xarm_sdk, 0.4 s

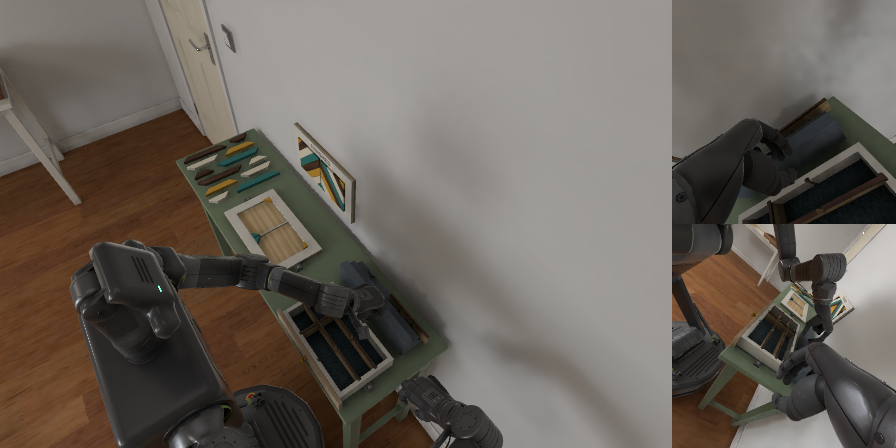R 400 -300 175, 0 10 -99, -1 99 10, 19, tips 15 30 124, 24 64 125, 6 64 126, -10 40 65, -21 39 59. L 473 -47 128, 5 -1 -100, -100 0 -5, 19, tips 15 -30 125, 24 -64 126, 6 -64 125, -10 -41 65, -22 -39 60. Base. Camera 123 -425 1185, 34 52 -78, 83 -56 -2
right.set_servo_cartesian([400.1, -299.6, 175.2, 174.3, 0.0, -179.7])
right.set_gripper_position(165)
right.move_thumb(14.8, 30.1, 124.3)
right.move_index(23.7, 63.7, 124.9)
right.move_middle(6.3, 63.7, 125.5)
right.move_ring(-10.1, 40.1, 65.5)
right.move_little(-21.5, 39.0, 59.3)
left.set_servo_cartesian([472.6, -47.0, 128.1, -177.3, -0.6, -90.2])
left.set_gripper_position(166)
left.move_thumb(15.5, -30.2, 124.6)
left.move_index(23.9, -64.0, 125.9)
left.move_middle(6.3, -63.7, 125.3)
left.move_ring(-10.3, -40.8, 65.2)
left.move_little(-21.6, -39.1, 59.7)
base.move(0.0, 0.0, 0.0)

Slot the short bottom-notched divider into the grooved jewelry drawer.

right.set_servo_cartesian([400.0, -299.7, 175.0, 174.2, 0.0, -179.7])
right.set_gripper_position(166)
right.move_thumb(14.9, 30.3, 124.3)
right.move_middle(6.3, 63.8, 125.5)
right.move_ring(-10.2, 40.2, 65.6)
right.move_little(-21.0, 39.4, 59.4)
left.set_servo_cartesian([561.3, -79.6, 135.2, -177.8, -0.3, -90.3])
left.set_gripper_position(163)
left.move_thumb(15.5, -30.1, 124.7)
left.move_index(23.9, -64.1, 125.9)
left.move_middle(6.3, -63.3, 125.3)
left.move_ring(-10.3, -39.8, 66.2)
left.move_little(-21.6, -39.4, 59.2)
base.move(-0.1, 0.1, 0.0)
